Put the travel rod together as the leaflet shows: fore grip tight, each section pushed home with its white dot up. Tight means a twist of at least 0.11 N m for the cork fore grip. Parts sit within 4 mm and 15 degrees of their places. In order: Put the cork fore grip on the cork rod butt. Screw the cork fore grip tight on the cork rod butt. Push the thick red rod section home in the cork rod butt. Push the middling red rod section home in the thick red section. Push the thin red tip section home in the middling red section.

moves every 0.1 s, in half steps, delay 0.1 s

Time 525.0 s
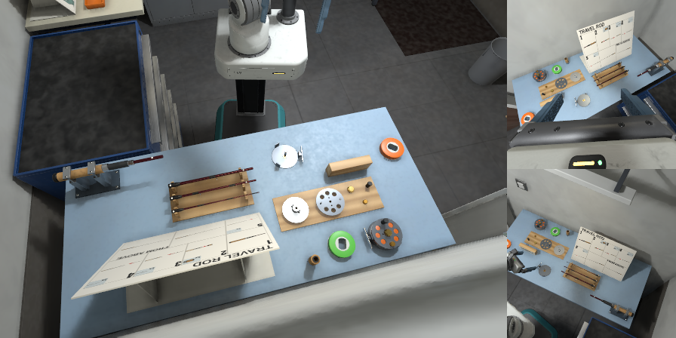C566 R521612380482574435402493519110e478562495

hold
B504500500
B515500500
B527500500
B533500501
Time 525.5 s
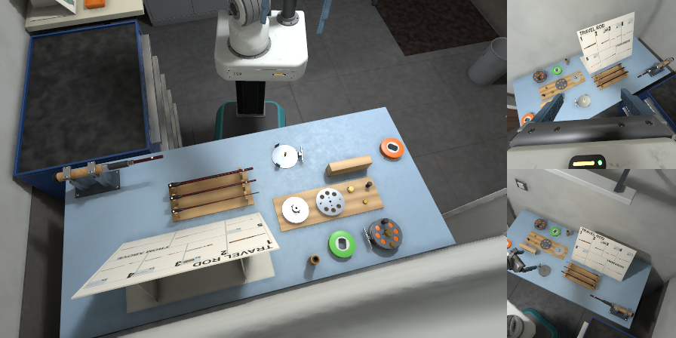C566 R521612375482573434402493519110e478562490

B532500501
B525500501
hold
hold
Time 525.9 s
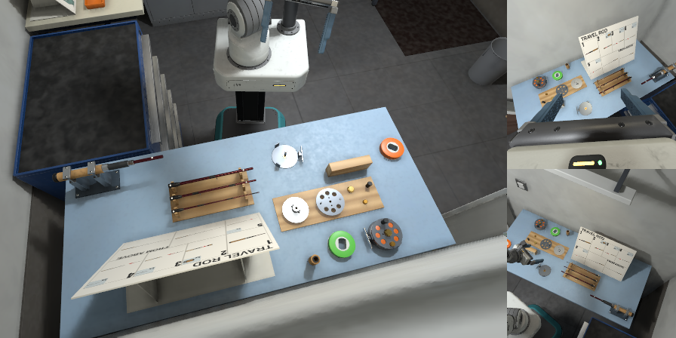C566 R521612364482574435402493519110e478562480

hold
hold
hold
hold
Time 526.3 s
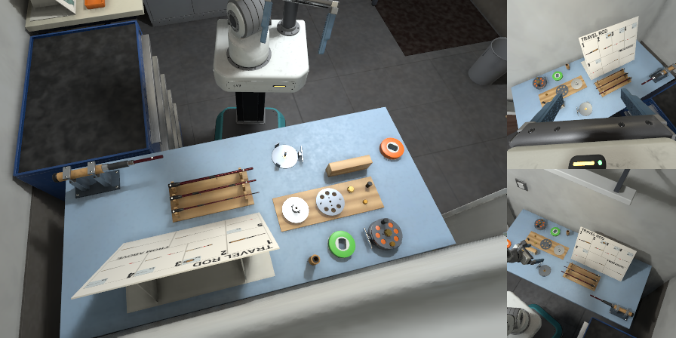C566 R521612364482574435402493519110e478562480

hold
hold
R500502497500500500460 B500500500
R501506492499504498460
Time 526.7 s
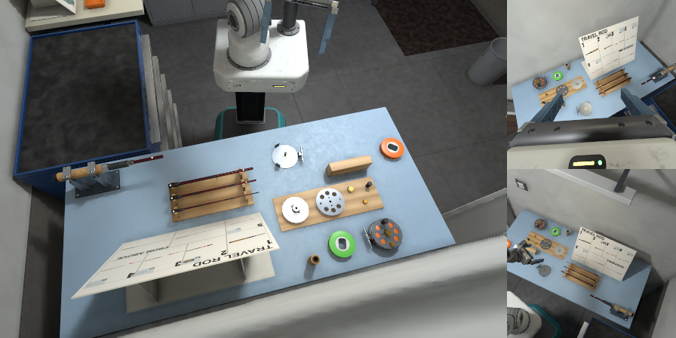C566 R521612364482574435402493519110e478562480

R505514482498508494460
R509528467496516488460
R511540453495526482460
R514554436492536474460
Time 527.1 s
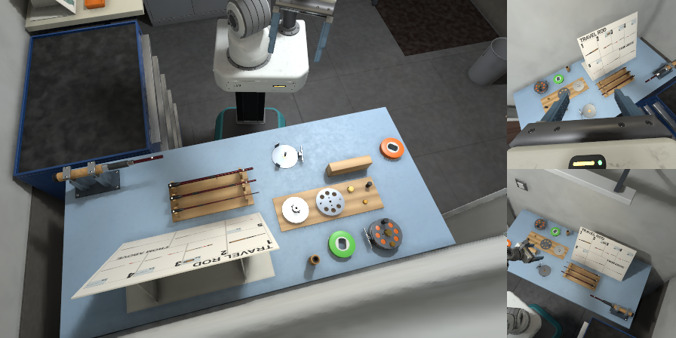C566 R522617359481573435404501529077e483560474

R518562424490544468465
R519570416486552463500
R521574412483558458500
R521572415481562455500
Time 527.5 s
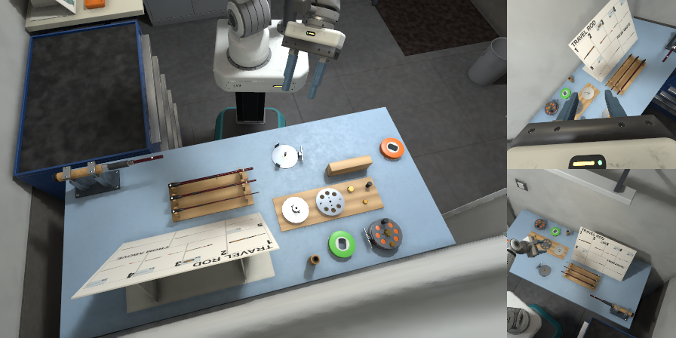C566 R526631343476573436423526559042e495556456

R519568419481562455500
R515564424479562456500
R516562425476562456500
R517560427476562456500
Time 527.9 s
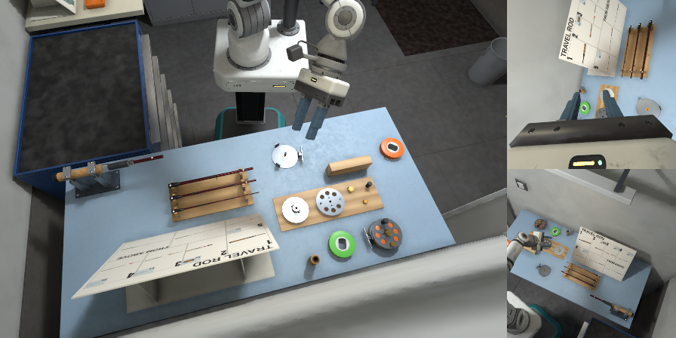C566 R529644327471573438466553578042e506558436

R516560428475560454500
R514560426474560455500
R514560426474560455500
R516562425474560455500
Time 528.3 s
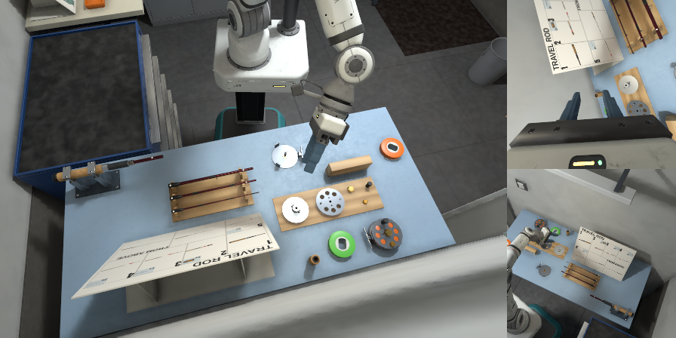C566 R532656312467572439518569570042e515564418

R515564424474560455500
R517566423480558453500
R518568424487554453500
R519568426498550452500
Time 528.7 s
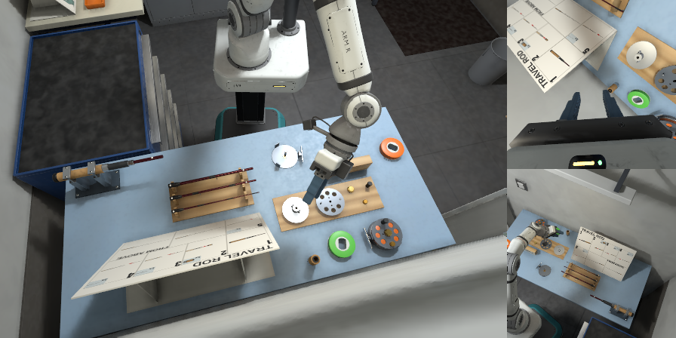C566 R536670297465574443563564544042e522574401

R518568429507546451500
R520568430521538449500
R522570434531530449500
R523564438537520455500
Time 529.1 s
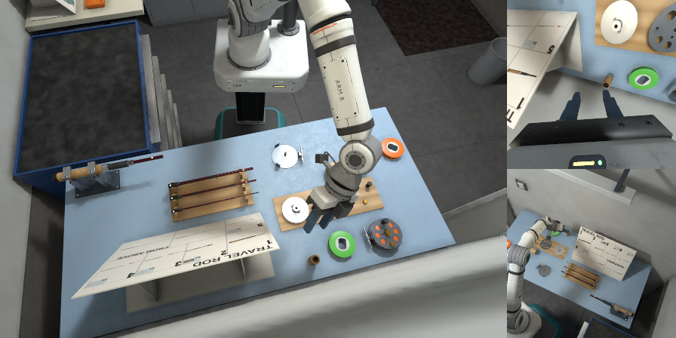C566 R540684283478590462590533527042e523588383

R522558443536514460500
R518548453531508468500
R515540462526502474500
R511528473519500482500
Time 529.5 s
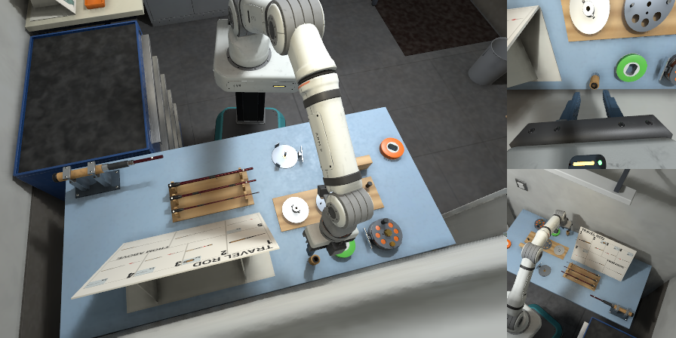C566 R544695273498599484597506525042e521606368

R507518483512498489500
R504508492
R502502496
R500500500500500500500
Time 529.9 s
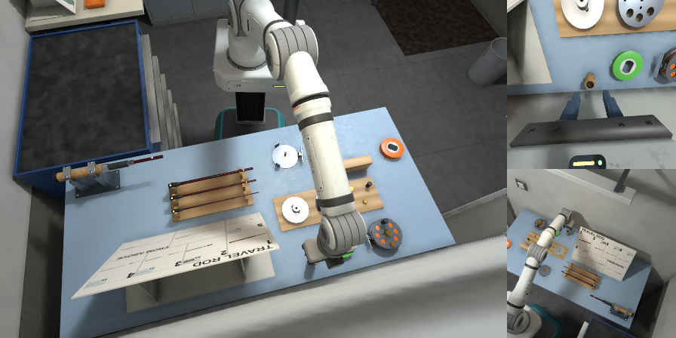C566 R545697271503599490597500526042e521613364

hold
hold
R500498500
hold
R498502501
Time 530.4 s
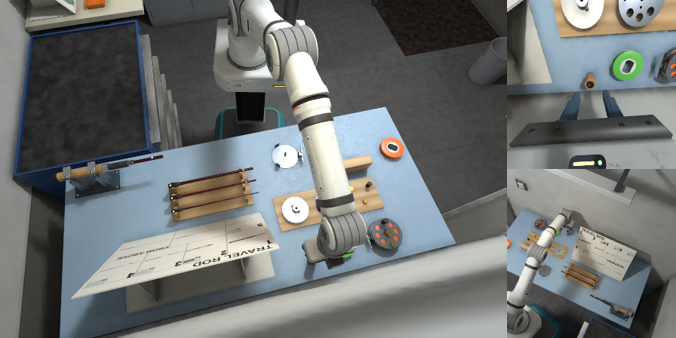C566 R545697271503599490597500526042e521613364

R498508504
R498518504
R497528507
R496538505
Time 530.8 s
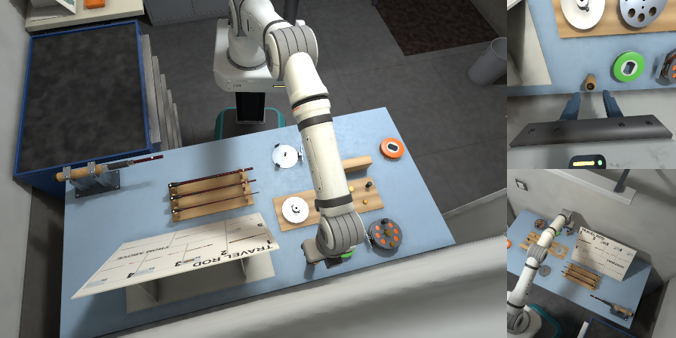C566 R544700272503599490597500526042e520614364

R496540505
R498540501
R500538500
R500534497
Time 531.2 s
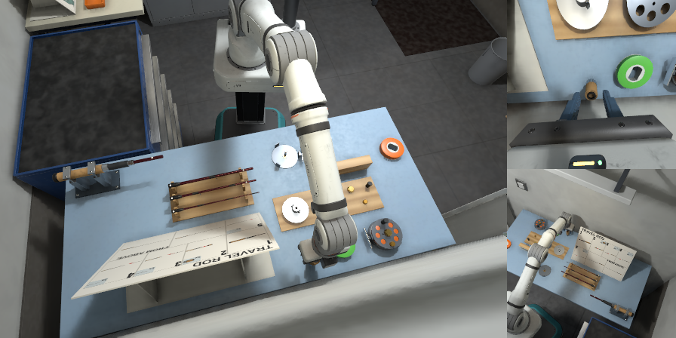C566 R544708272503599490597500526042e521616362

R500530497
R500522497
R502516499
R500508500
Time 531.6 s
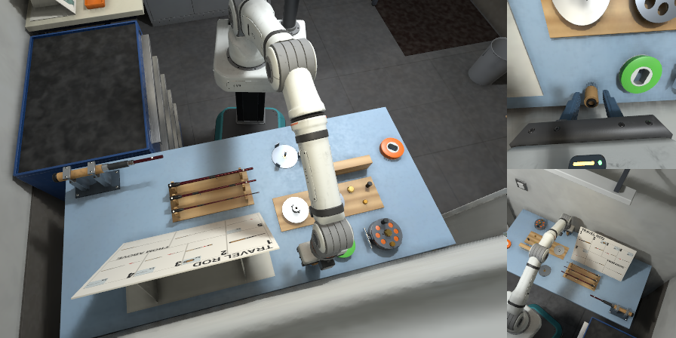C566 R544714271503599490597500526042e521619361

hold
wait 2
R500500500500500500460
R500500500500500500460
R500500500500500500460
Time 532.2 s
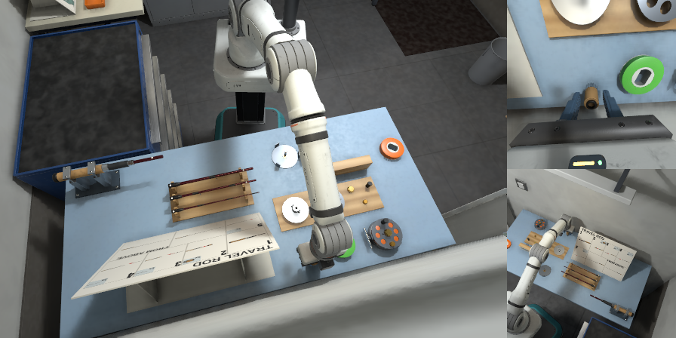C566 R544714271503599490597500526039e521620361

R500498500500500500465
hold
hold
R501496502
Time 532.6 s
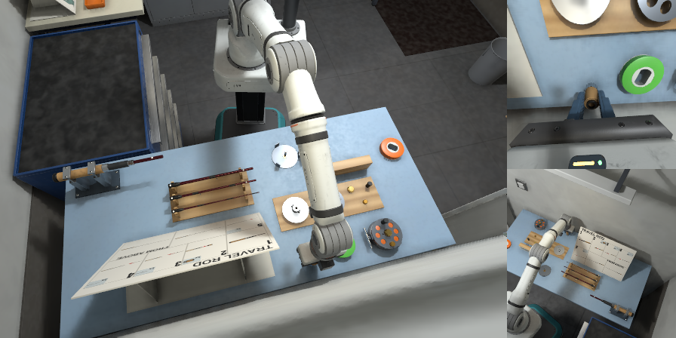C566 R544714271503599490597500526024e521620361

R500492503
R499482506
R497470507
R495458511
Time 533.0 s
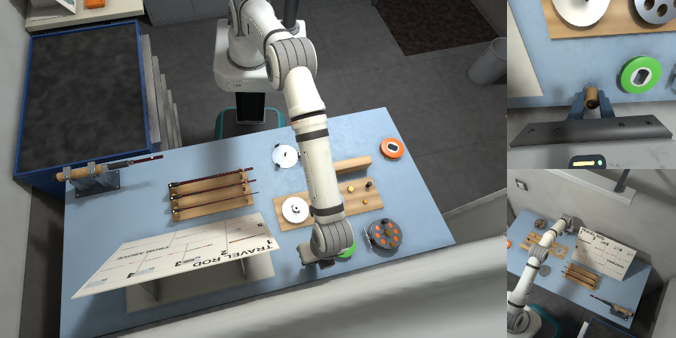C566 R544711272503599490597500526024e521617362

R491448516501500502500
R481444525505498507500
R468444537509496513500
R448450551515492519500
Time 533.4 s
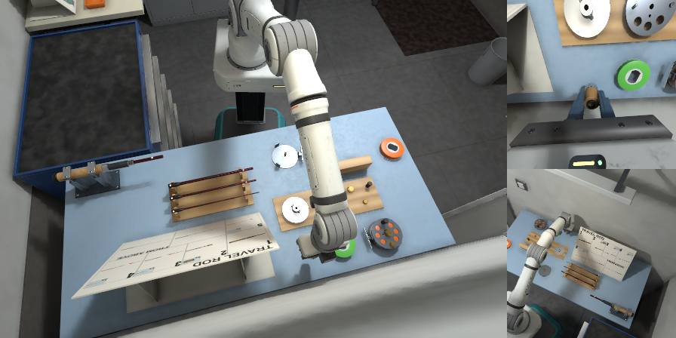C566 R540700277499600492596503527024e519609366

R431456563520488525500
R415464574525484532500
R400470584529482538500
R390470591531480541500
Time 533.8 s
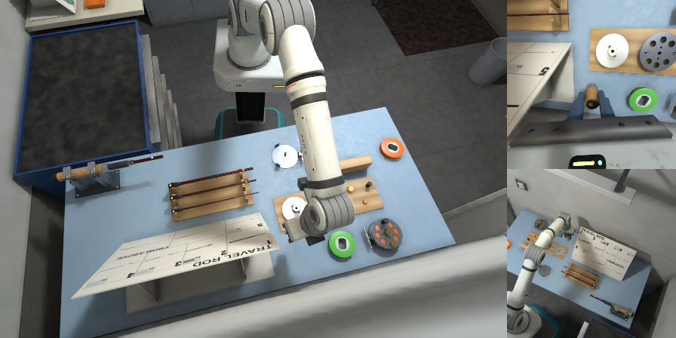C566 R524693291479598506591517538024e517599371

R387466593534478545500
R387464593535476544500
R387462593538474544500
R386462592538472544500
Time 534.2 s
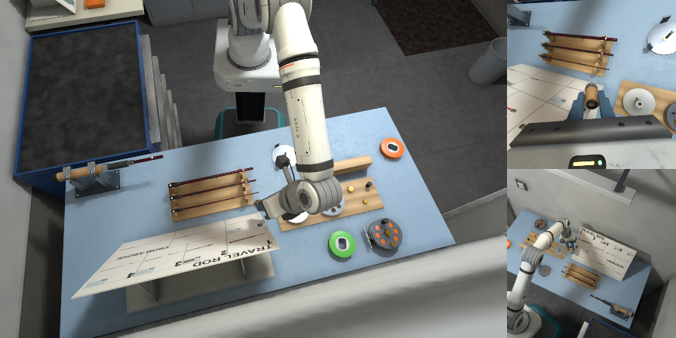C566 R502686309450584521576530558024e514591377

R389462590538472544500
R394466586540470543500
R398470581541468542500
R403478575541466542500
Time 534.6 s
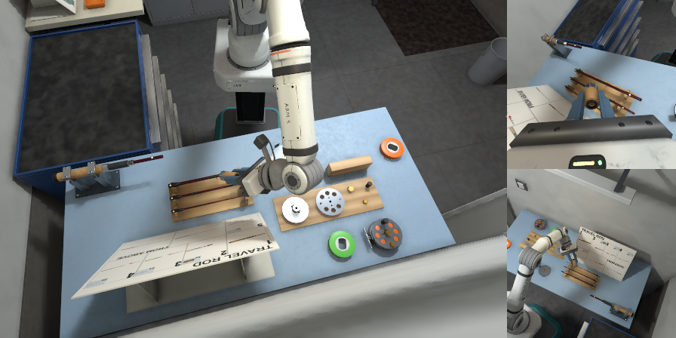C566 R480679326424559527552531580024e511585382

R410488567541464542500
R419502562542462539500
R427514553542460536500
R436528547541460535500
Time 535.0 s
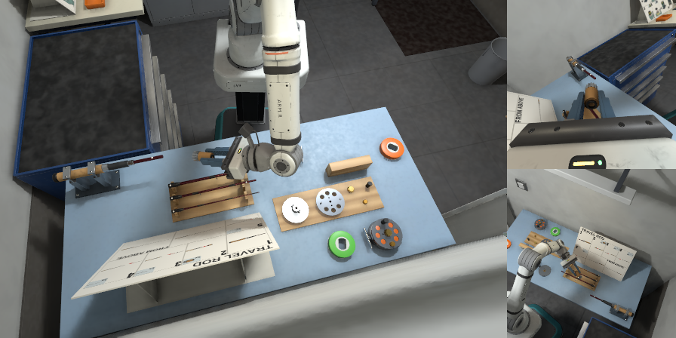C566 R464678338406530517523516596024e509585383

R445542541541458535500
R458552534541458530500
R468556527537460525500
R476554524531466520500
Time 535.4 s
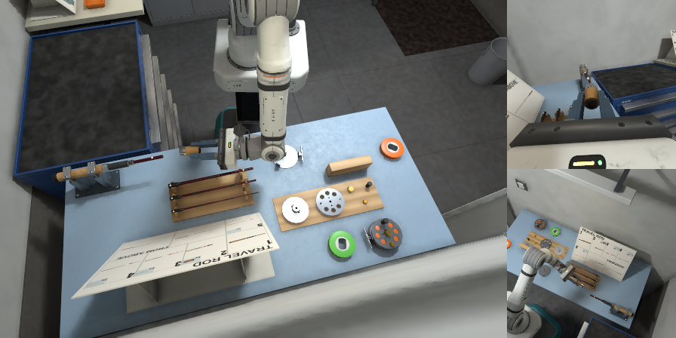C566 R454687345400508494493491599024e509593375

R483550517526472516500
R491540511518478512500
R496526508513484508500
R496514505
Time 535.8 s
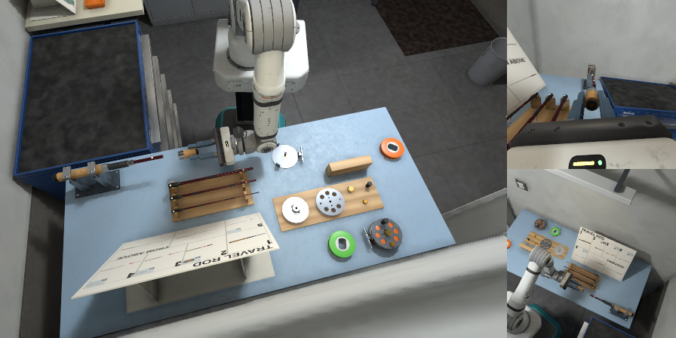C566 R452696348402501478479475595024e508602368

R498506501
R500502500500500500500
hold
hold
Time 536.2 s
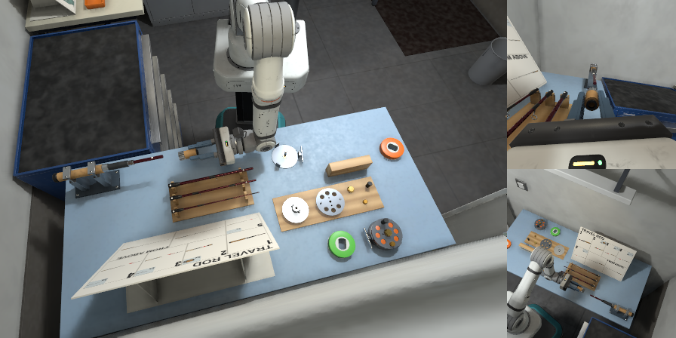C566 R452697348403500477478474594024e508603367

hold
R498500501512498504500
R496500501525498507500
R493502500548496513500
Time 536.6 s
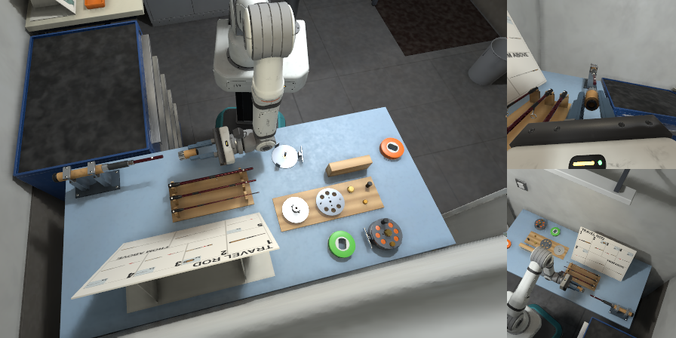C566 R451697348403500476478466592024e508603367

R490502500569496518500
R488502501590494525500
R487502499602494527500
R487502499608494529500
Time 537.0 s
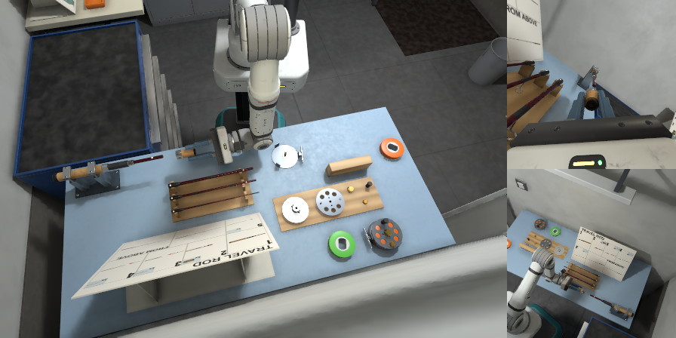C566 R449697348404500473484420557024e506604367

R487502499605494529500
R487504499597494527500
R490504500584494522500
R493502500563496517500
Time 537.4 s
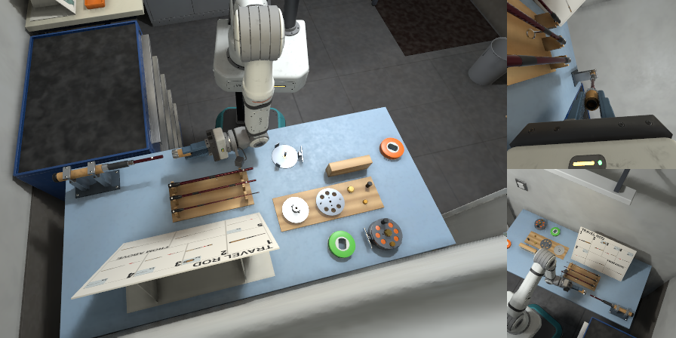C566 R447698348405501469501400494024e503604366

R496500501541498510500
R497500500521500505500
hold
hold
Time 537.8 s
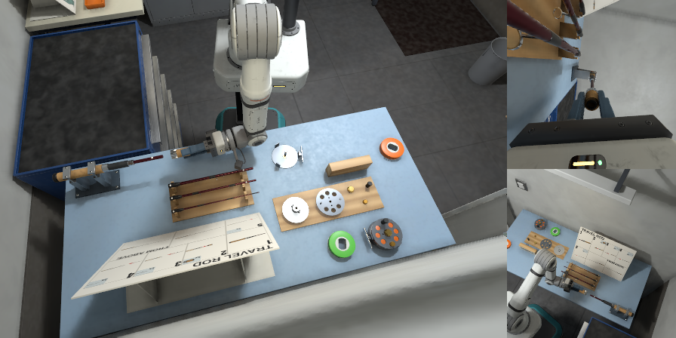C566 R446698348405503469506403475024e502603367

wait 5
R496500501
R492500499
R484498499
R479498495
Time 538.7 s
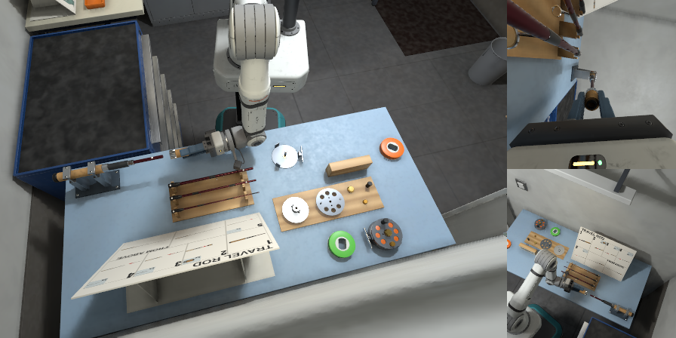C566 R445698348405503469506403475024e500603367

R472498495
R468500493
R468500493
R468500493
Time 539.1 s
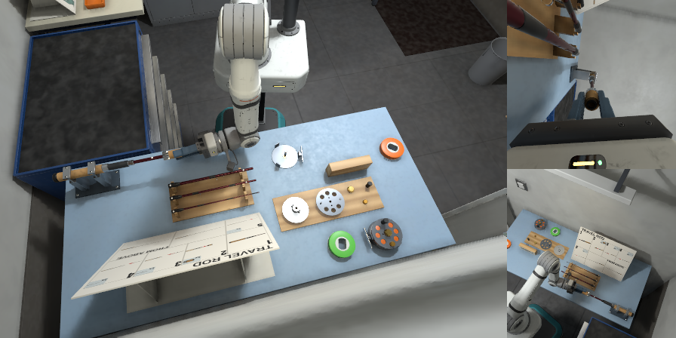C566 R439698346405503469506403475024e495603367

R465498492
R460498491
R453498492
R447500491
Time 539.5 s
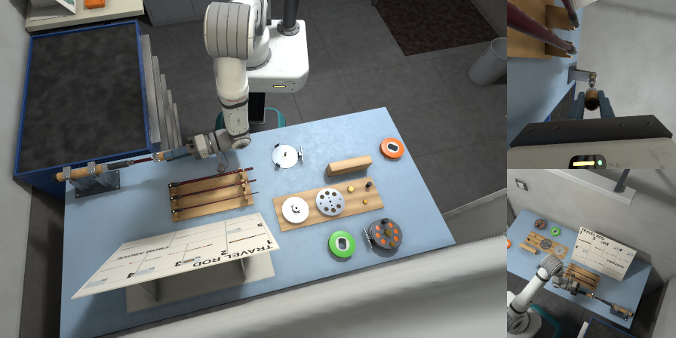C566 R431698344405503469506403475024e487603367

R448500488
R453500489
R465498492
R478498496
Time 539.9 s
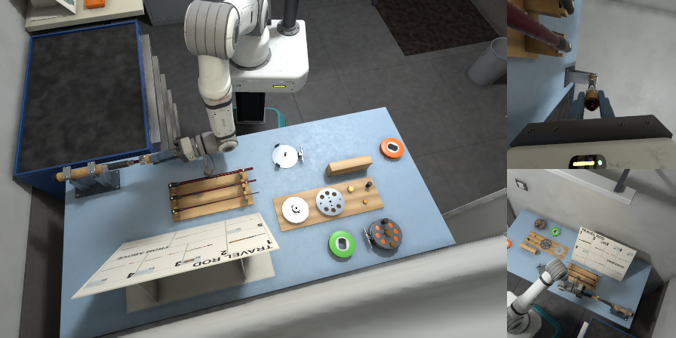C566 R422698342405503469506403475024e479603369

hold
R497500500
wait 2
R497500500
R493500500
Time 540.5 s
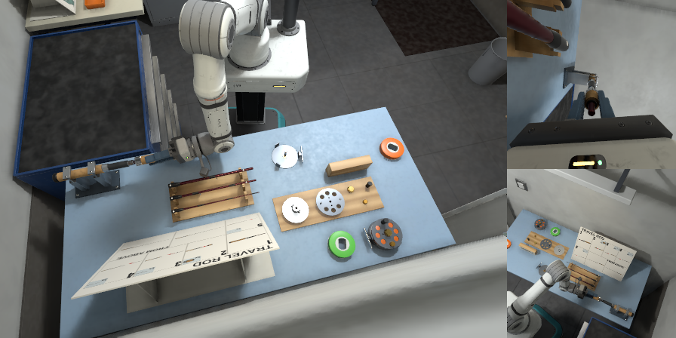C566 R420698342405503469506403475024e478603369

R489500498
R489498498
R489498498
R486498498
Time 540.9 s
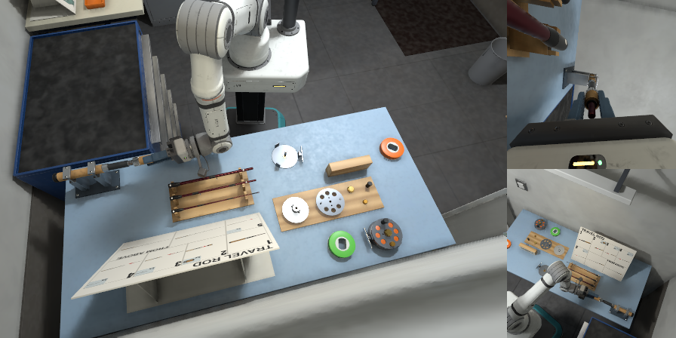C566 R418698341405503468506403475024e476603369

R486500498
R486500498
R489498498
R486498498
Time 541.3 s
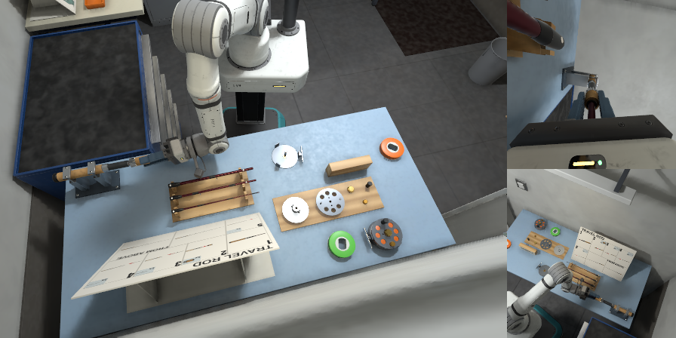C566 R416698341405503468505403475024e475603370

R482498498
R498500501
hold
hold
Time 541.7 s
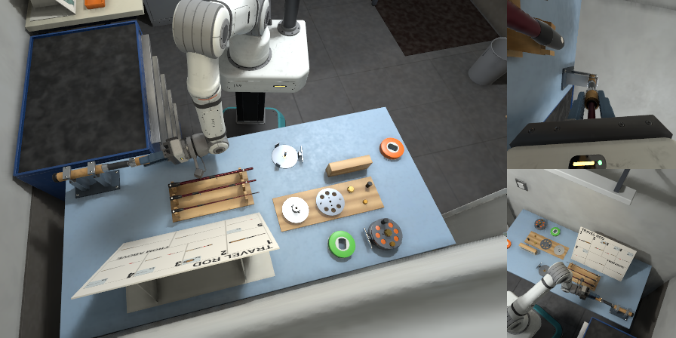C566 R416698341405503469506403475024e475603369

hold
hold
hold
R500500500
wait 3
R498498501486500498500
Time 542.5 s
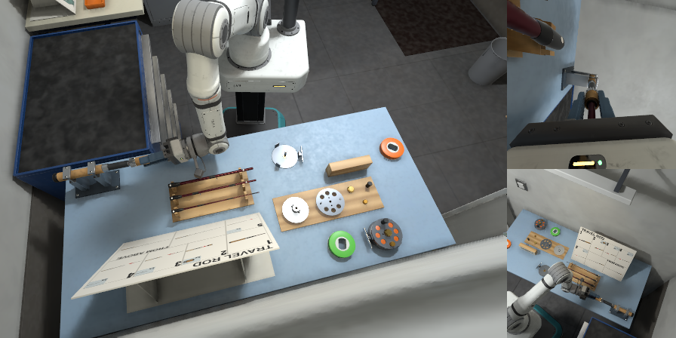C566 R416698341405503469505403475024e475603369

R498498501468500493500
R497496500434500485500
R498494501403500480500
R497494502385500475500
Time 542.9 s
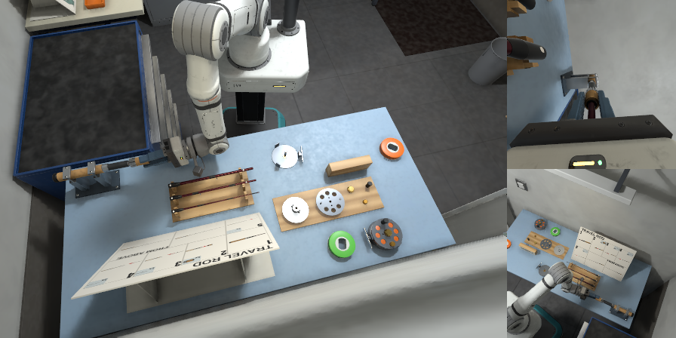C566 R416697341405499468496401515024e475605369

R497494502381500473500
R496494505380500474500
R496496505380500474500
R496496505378498473500
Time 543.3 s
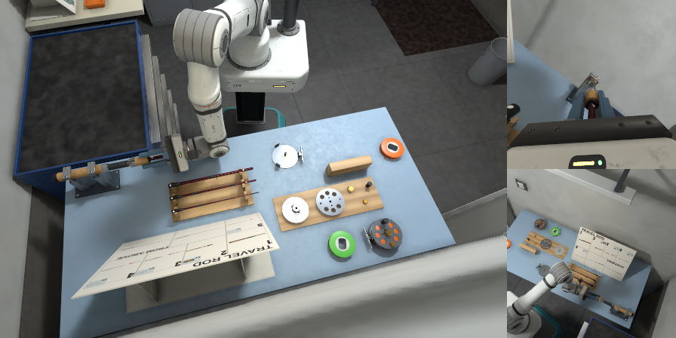C566 R416696341404492473481446582024e475608367

R496498505378498473500
R496500505381500473500
R496502505381498473500
R496502505381498473500
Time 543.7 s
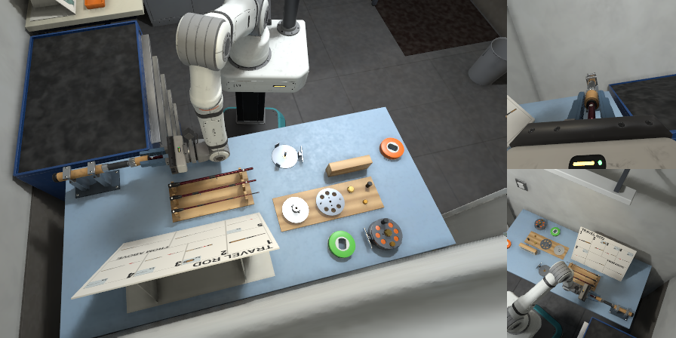C566 R416696343402491480478527594024e476608366

R496504505380498472500
R497504502380498474500
R497506502380498474500
R497506500381498473500
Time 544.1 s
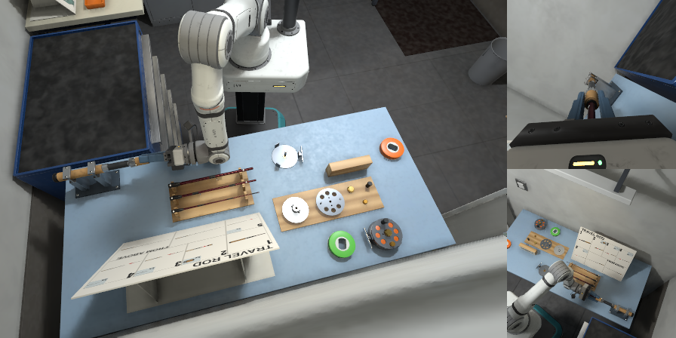C566 R415697344401496486490590542024e477607367

R497506500381498473500
R498506497380498474500
R498504497387498474500
R498502497425498484500
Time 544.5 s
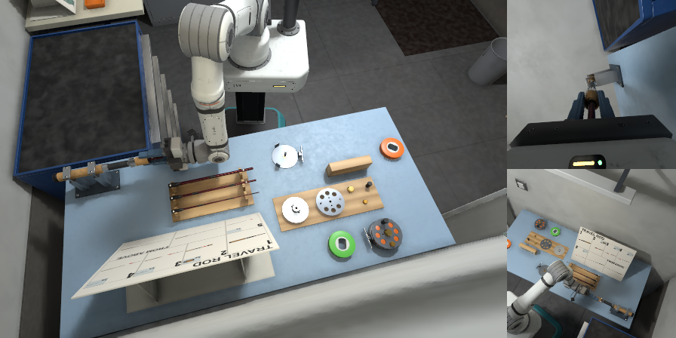C566 R415698344401504486509593464024e478604369

hold
hold
R499498498498500501500
hold
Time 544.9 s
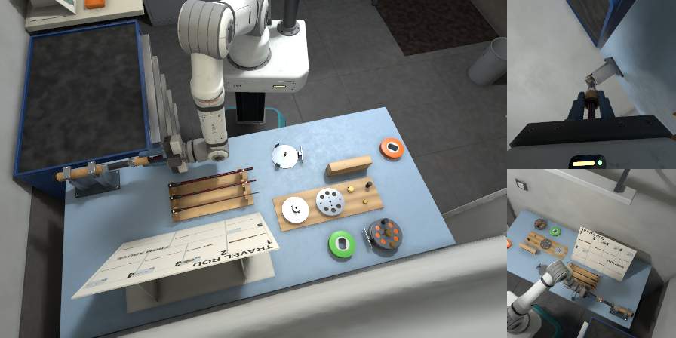C566 R415698344401505486512587451024e478603369

hold
R499498498504498502515
R499498498512498504509
R498496497547496511500
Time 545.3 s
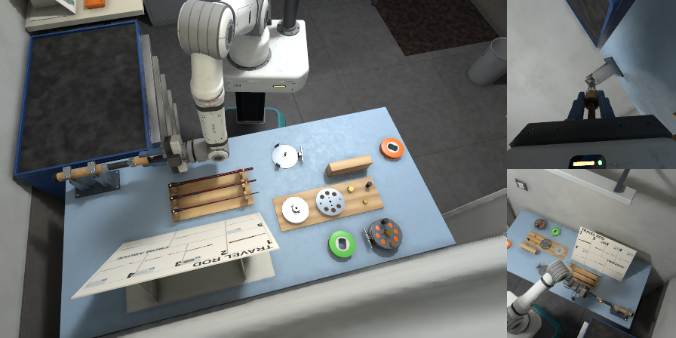C566 R415698344401505486511588454026e478603369

R498494497583496520500
R499494498603494526500
R500496497609494526500
R500496497609494524500
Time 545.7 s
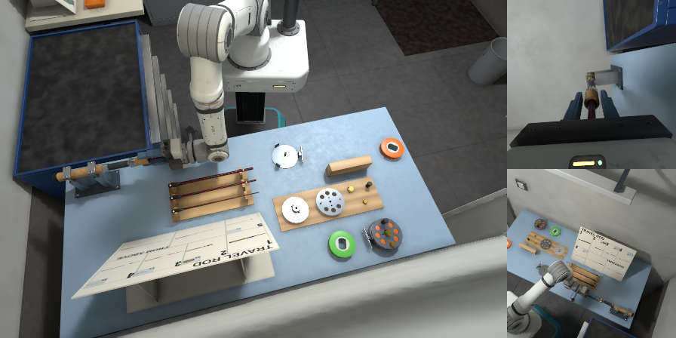C566 R415697343401499483497599516033e477605368

R500498497609496524500
R500498497608496522500
R502502499608496522500
R500502497610496521500
